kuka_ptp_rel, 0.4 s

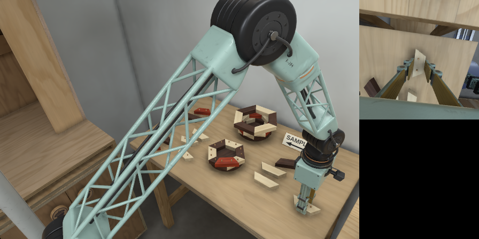R joints 23 44 107 -1 29 68, 722 -298 30, 0 0 -100, -100 1 0, 37. Torso joints 155. Base. Camera 44 -459 927, 52 62 -60, 70 -71 -13

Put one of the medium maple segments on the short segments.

PTP_REL {A1 -2.50, A2 -4.74, A3 2.17, A4 0.17, A5 2.26, A6 -8.47}
GRIP(27.9)
